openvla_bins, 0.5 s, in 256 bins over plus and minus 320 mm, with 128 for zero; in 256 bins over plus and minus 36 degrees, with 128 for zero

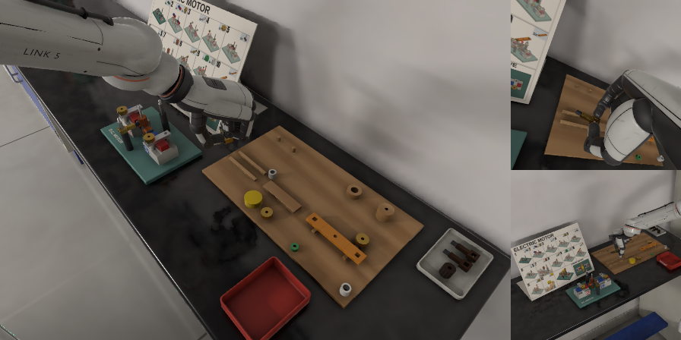R -56 -63 735, 7 66 75, 91 -35 22, 4, tips 25 47 155, 26 81 157, 9 64 89, -15 61 80, -31 59 72. Base. Camera 606, -1 -69 -73

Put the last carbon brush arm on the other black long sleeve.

114 117 133 127 68 70 0 128 128 128 128 128 128 128 128 128 128 128 128 128 128 128 128 128 128
